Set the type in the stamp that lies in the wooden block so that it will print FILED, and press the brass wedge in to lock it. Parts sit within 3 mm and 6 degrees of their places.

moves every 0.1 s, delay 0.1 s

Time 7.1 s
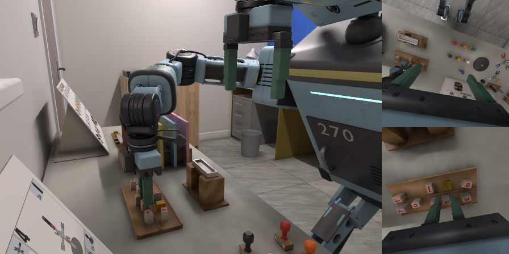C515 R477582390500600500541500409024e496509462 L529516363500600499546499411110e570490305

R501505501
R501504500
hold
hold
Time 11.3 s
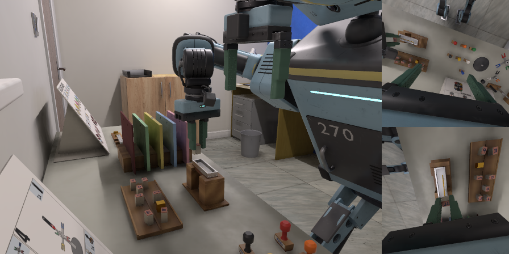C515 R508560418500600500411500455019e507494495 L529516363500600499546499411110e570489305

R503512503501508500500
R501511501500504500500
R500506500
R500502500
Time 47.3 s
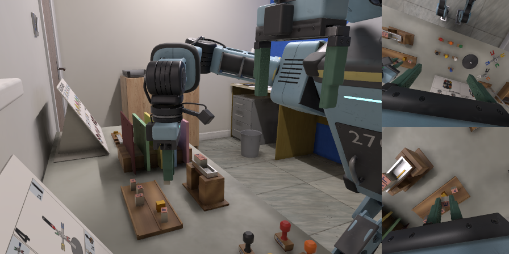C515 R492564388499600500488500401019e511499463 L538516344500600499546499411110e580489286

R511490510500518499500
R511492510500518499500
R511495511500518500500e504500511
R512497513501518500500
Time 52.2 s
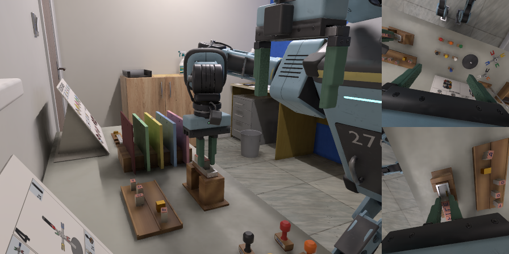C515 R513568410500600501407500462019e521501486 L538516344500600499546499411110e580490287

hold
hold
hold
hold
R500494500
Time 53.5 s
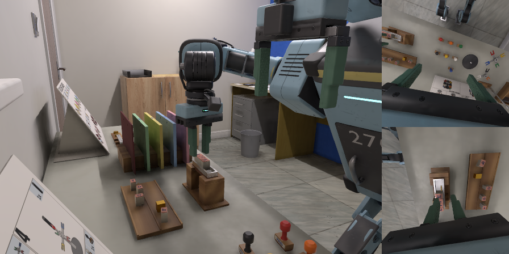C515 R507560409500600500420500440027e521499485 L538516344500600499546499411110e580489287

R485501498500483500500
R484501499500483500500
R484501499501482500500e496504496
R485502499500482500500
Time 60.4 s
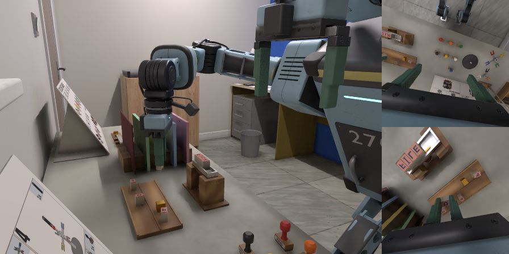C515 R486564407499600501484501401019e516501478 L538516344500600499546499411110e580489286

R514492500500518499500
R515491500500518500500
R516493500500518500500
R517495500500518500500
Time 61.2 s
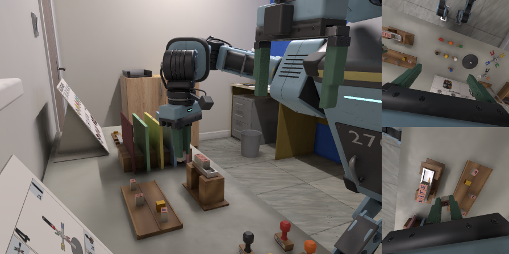C515 R500560406500600501436501423019e519498481 L538516344500600499546499411110e580489286

R518499499500518500500e501501502
R519498499500518500500
R519499499500517500500
R519499500500517500500
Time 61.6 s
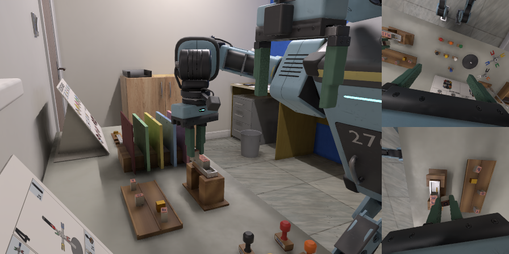C515 R508559406500600501418500443019e519498482 L538516344500600499546499411110e580489286

R518500501500517500500
R514504500499514500500
R509509500500510499500
R504511500500505499500
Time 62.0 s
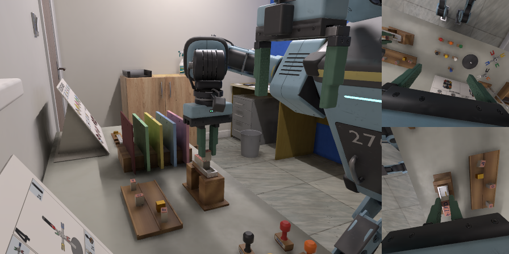C515 R514561406500600501408501461019e520497483 L538516344500600499546499411110e580489286

R501509500
R500506500
R500504500
hold
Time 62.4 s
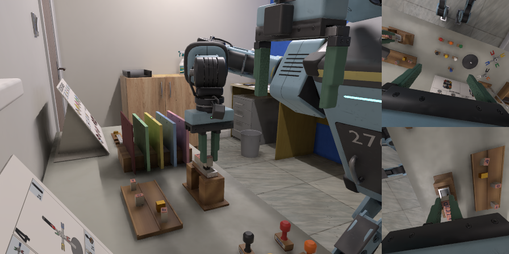C515 R514564406501600501407501462019e520498483 L538516344500600499546499411110e580489286

R500501500
R499501500
hold
hold
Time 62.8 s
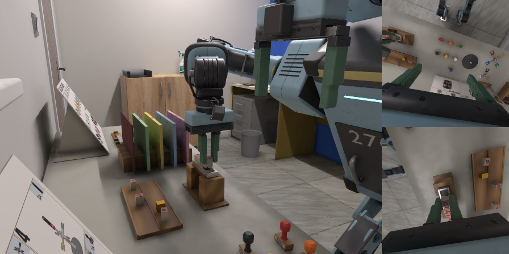C515 R514564406501600501407501462019e519498482 L538516344500600499546499411110e580489286

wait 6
R501500501
R501501502
hold
R501501500
R501502499
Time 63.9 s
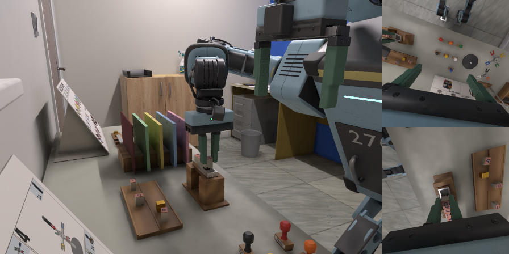C515 R514565406501600500407501462019e520499483 L538516344500600499546499411110e580489286

R501503499
R500503500
R500504500
R500504500
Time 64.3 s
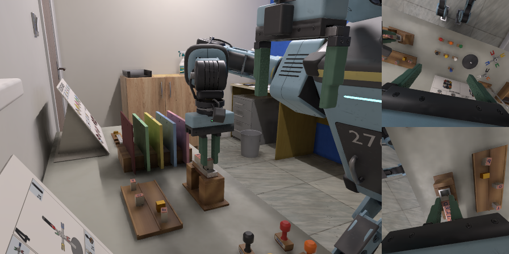C515 R514565406501600501407501462019e519499483 L538516344500600499546499411110e580489286

R499506501e499506501
R499507501
R499508502
hold
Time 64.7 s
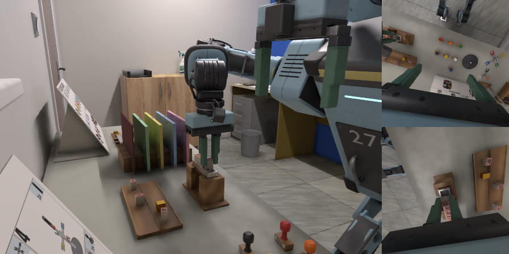C515 R514566406501600500407501462019e519500483 L538516344500600499546499411110e580489286

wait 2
R500507502
R500505501
R500503501
R500501501
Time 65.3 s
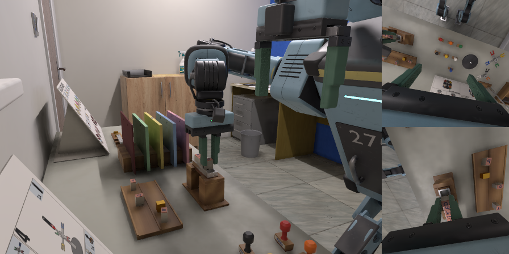C515 R514566406501600500407501462019e519500483 L538516344500600499546499411110e580489286

R500499501
R500498501
hold
hold
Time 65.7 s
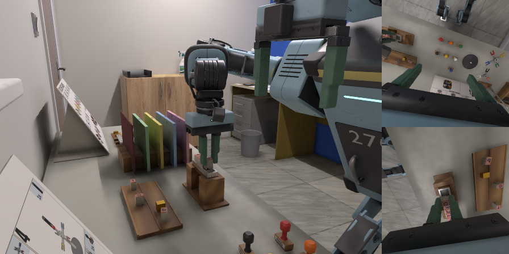C515 R514565406501600501407501462019e520499483 L538516344500600499546499411110e580489286

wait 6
R499500500
hold
R499500500
hold
hold
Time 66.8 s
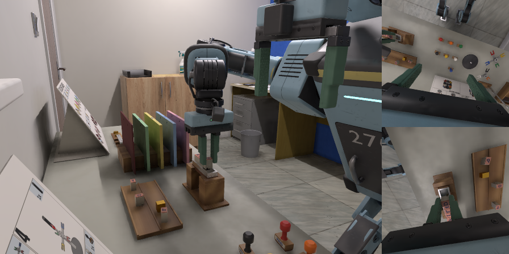C515 R514565406501600501407501462019e520499483 L538516344500600499546499411110e580489286

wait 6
R499501499
R499502499
R500503500
R500503500
R500504500
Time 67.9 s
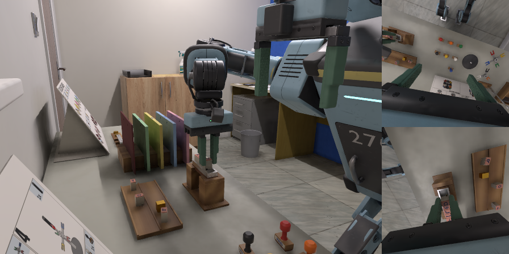C515 R514565406500600500407500462019e519499483 L538516344500600499546499411110e580489286

R500506500
R500507501500500500500
hold
R499508502
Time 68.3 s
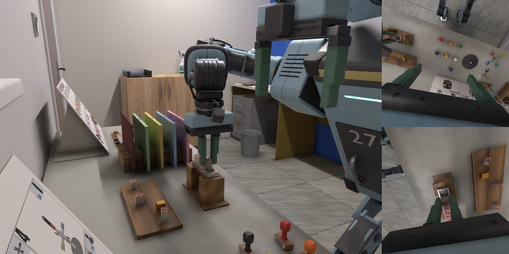C515 R514566406499600500407500462019e519499483 L538516344500600499546499411110e580489286

hold
hold
R499506501
R500505501
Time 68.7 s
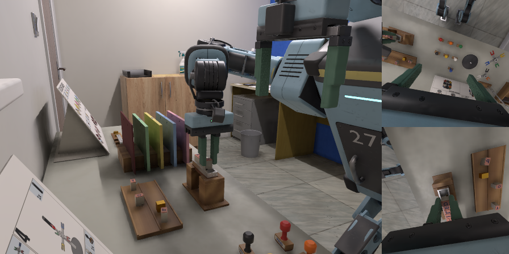C515 R514566406500600500407500462019e520500483 L539516344500600499546499411110e580489286

R500503500
R500502500
hold
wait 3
R501502500
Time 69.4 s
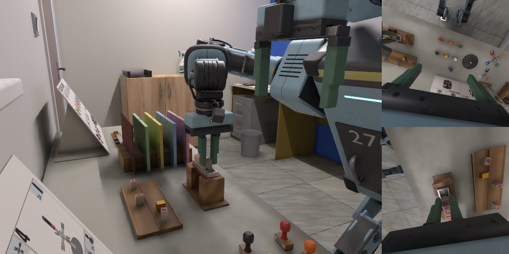C515 R514566406500600500407500462019e519499483 L538516344500600499546499411110e580489286

hold
R501503500
R500503500
R499502500
hold
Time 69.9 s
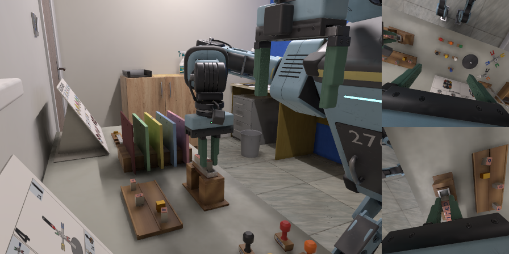C515 R514567406500600501407500462019e519500483 L538516344500600499546499411110e580489286

R500501500
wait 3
R500501501
hold
R499501501
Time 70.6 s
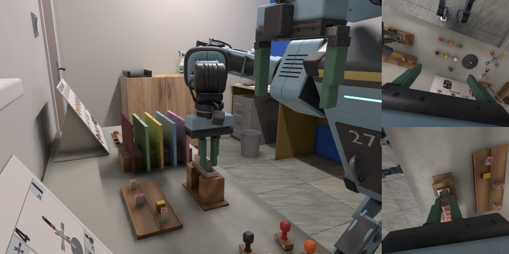C515 R514567406500600500407500462019e519500483 L538516344500600499546499411110e580489286

R499501501
R500502500
R500502500
hold
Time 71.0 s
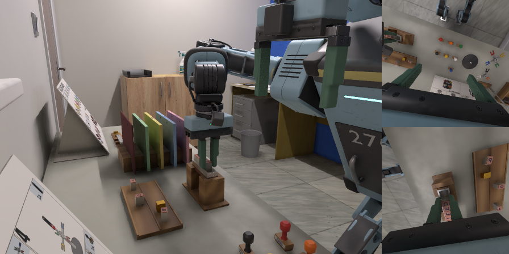C515 R514568407500600501407500462019e519500483 L538516344500600499546499411110e580489286

hold
R500500500500500500515
R500500500500500500508
hold
hold
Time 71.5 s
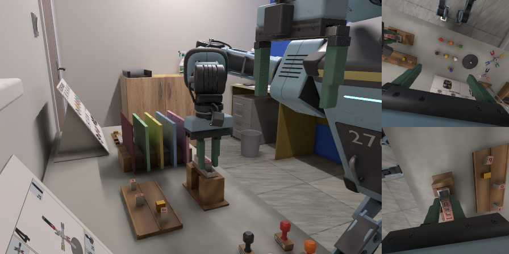C515 R514568407500600501407500462027e519500483 L538516344500600499546499411110e580489286

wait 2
R500494500
R500488500
R497483497
R492482494
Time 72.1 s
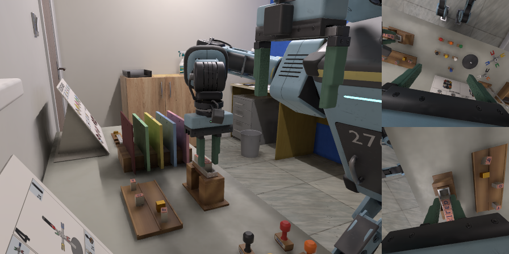C515 R514564407500600500407500462027e520498483 L538516344500600499546499411110e580489286

R482488489e495495488
R475497484500501500500e491498482
R472503483e490499480
R471504483e490500479
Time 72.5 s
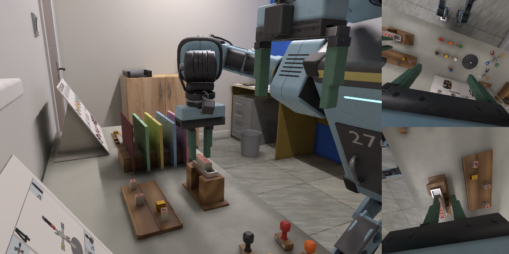C515 R505561401500600501407501463027e517497476 L538516344500600499546499411110e580490287

R472507484e490503479
R474511485
R476517485
R479521486500501501500
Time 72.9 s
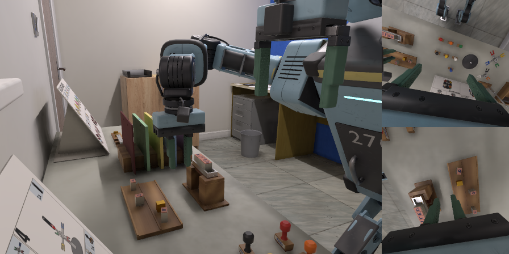C515 R494564395501600501407501463027e512498468 L538516344500600499546499411110e580489287

R482523486
R485523488
R491522492
R496521496
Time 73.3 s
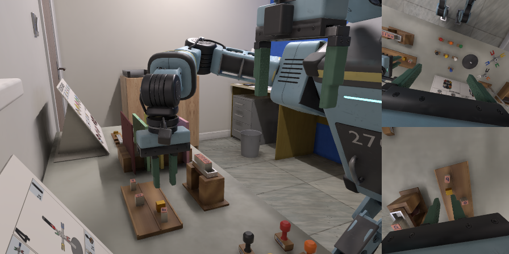C515 R486574389500600501407500464027e509502460 L538516344500600499546499411110e580489287

R498516499
R499510500
R499506499
R499505499
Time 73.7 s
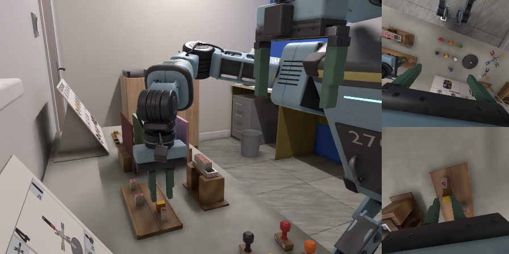C515 R485580389500600501407500464027e509504459 L538516344500600499546499411110e580489287

R499503500
R500501501
hold
hold
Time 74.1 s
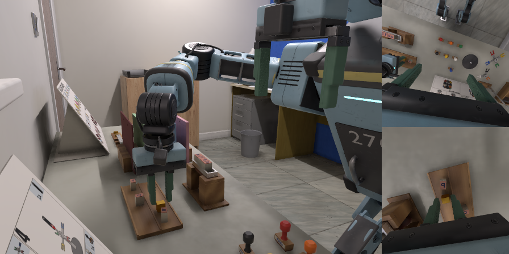C515 R485581389500600501407500464027e509504459 L538516344500600499546499411110e580489287

R500500500
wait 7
R499501500
R499502500
R499503500
R499503500
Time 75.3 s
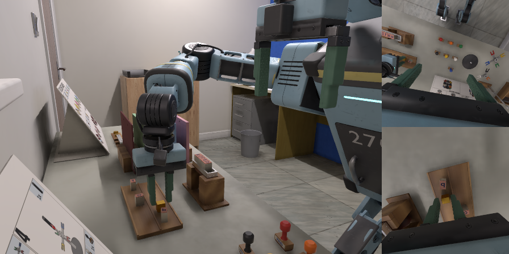C515 R485582389500600501407500464027e509504459 L538516344500600499546499411110e580489287

R499504500
R499505500e499507501
R500505500e499505499
R500504500e499503498
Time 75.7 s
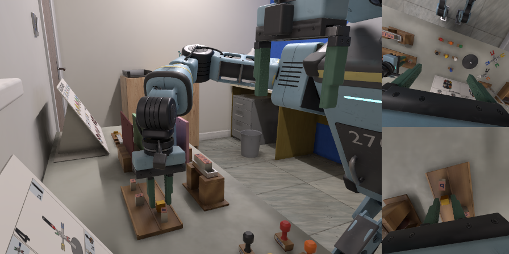C515 R485584389500600501407500464027e508506459 L538516344500600499546499411110e580489287

R501502499
R501502500
hold
hold
hold
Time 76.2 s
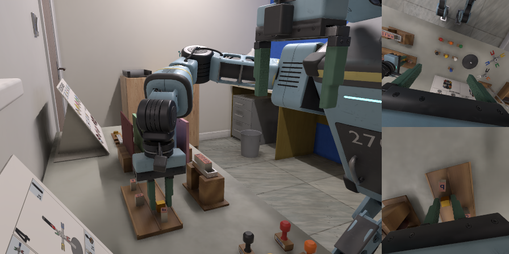C515 R485585389500600501407500464027e508506459 L538516344500600499546499411110e580489286

R500500500500501500473
hold
hold
hold
hold
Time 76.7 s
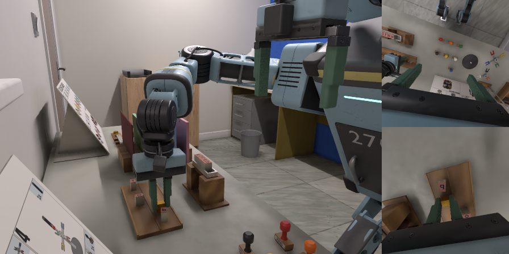C515 R485585389500600501406500465019e508506459 L538516344500600499546499411110e580489286

hold
R500495500
R500490500
R500483500
R502479500
R505475502
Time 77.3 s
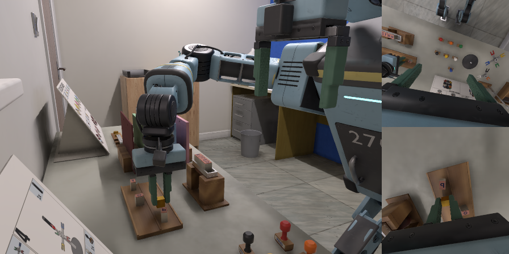C515 R485580389500600501406500465019e509503460 L538516344500600499546499411110e580489286

R509474505500499499500
R514477508
R519480509
R521481509e506494515
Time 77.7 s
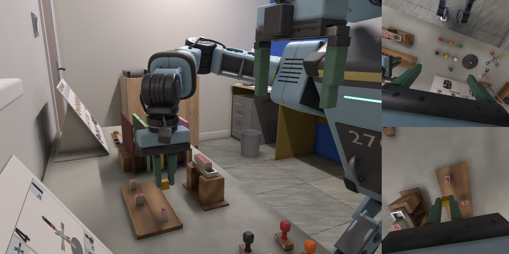C515 R490570391500600500407500464019e511498465 L538516344500600499546499411110e580489286

R521481510
R522484511501499500500
R524488512
R526493513
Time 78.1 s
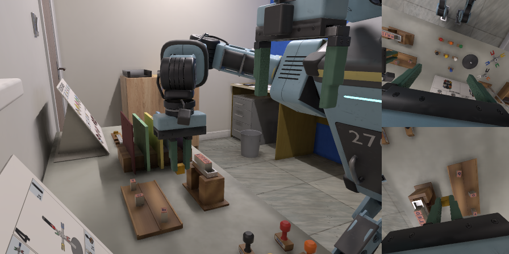C515 R499562395500600501407500463019e515496471 L538516344500600499546499411110e580489286

R527498514
R527500513e506505517
R526501512e506504516
R519506509500499499500e504504510
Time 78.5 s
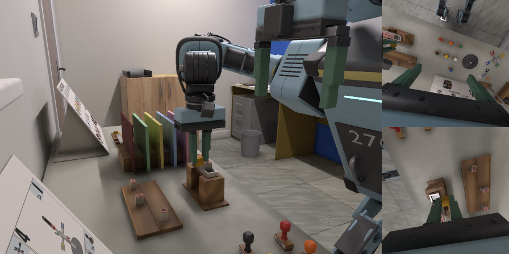C515 R511561401500600501407500463019e518497478 L538516344500600499546499411110e580490286

R511510505
R505511502
R502508500500500500500
R500504500
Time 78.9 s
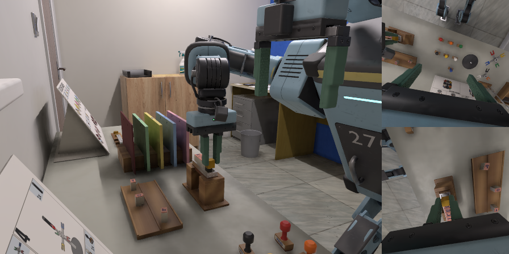C515 R515565403501600501407501462019e518498479 L538516344500600499546499411110e580490287

R500502500
hold
R500501499
hold
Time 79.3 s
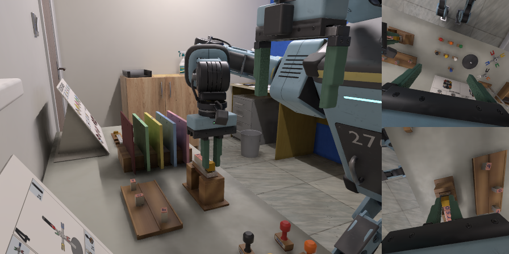C515 R515566403500600501407501462019e518498479 L538516344500600499546499411110e580490287

R500500500
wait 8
R500500501
R500501501
hold
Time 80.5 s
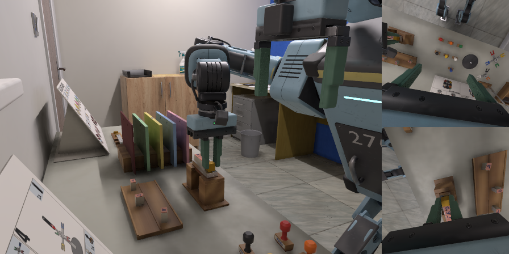C515 R515566403500600501407501462019e518498479 L538516344500600499546499411110e580490287

R500502500
R500502500
R500502500
R500502500
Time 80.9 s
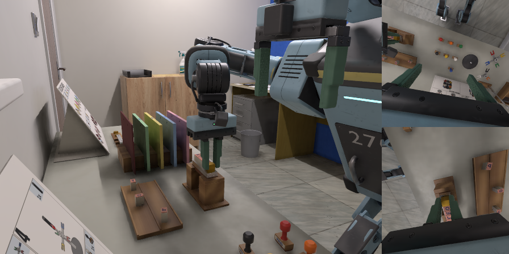C515 R515567403500600501407501462019e518499479 L538516344500600499546499411110e580490287

hold
hold
hold
R500501500
hold
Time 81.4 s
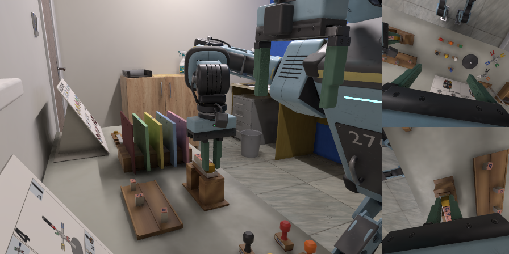C515 R515567403500600501407501462019e517499479 L538516344500600499546499411110e580490287

R500501499
R501501500
R501502500
R500502500
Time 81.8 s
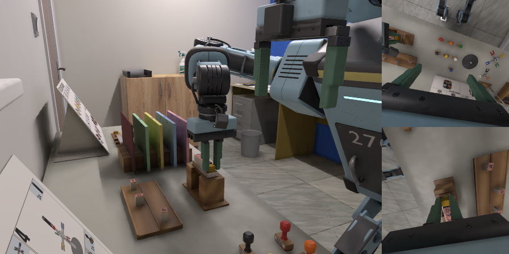C515 R515568403500600501407501462019e517499479 L538516344500600499546499411110e580490287

R500502500
R500503500
R500504500
hold
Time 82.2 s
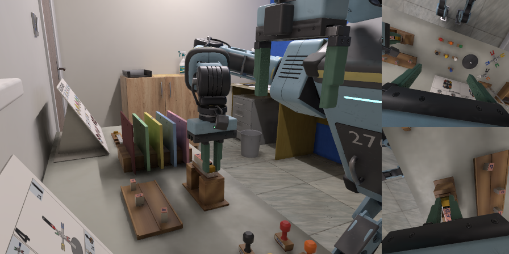C515 R515568403500600501407500462019e517499479 L538516344500600499546499411110e580490287

R500504500
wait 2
R500505500
R500506499
R500507499
R500508500
R500509500
R500510500
hold
R500510500
